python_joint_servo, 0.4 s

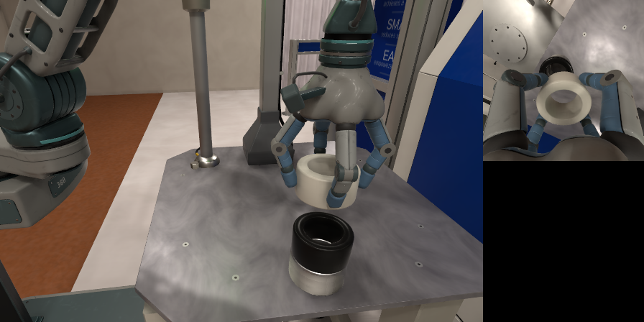R joints 25 -6 34 73 0 73 -99, 648 -217 167, 0 0 -100, 17 98 0, 81, tips 0 -49 157, 50 0 158, 0 51 158, -50 0 157. Torso joints 530. Camera 477 -564 380, 11 88 -45, 99 -13 -1
arm.servo_j([0.432, -0.106, 0.594, 1.275, -0.002, 1.271, -1.720])
arm.gripper.move(0.081)
arm.move_thumb(0.000, -0.049, 0.157)
arm.move_index(0.050, 0.000, 0.158)
arm.move_middle(0.000, 0.051, 0.158)
arm.move_ring(-0.050, 0.000, 0.157)
torso.move(0.530)

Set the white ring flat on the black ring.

arm.servo_j([0.467, -0.095, 0.617, 1.296, 0.003, 1.226, -1.770])
arm.gripper.move(0.067)
arm.move_thumb(0.000, -0.018, 0.146)
arm.move_index(0.002, 0.000, 0.137)
arm.move_middle(0.000, 0.001, 0.136)
arm.move_ring(-0.002, 0.000, 0.137)
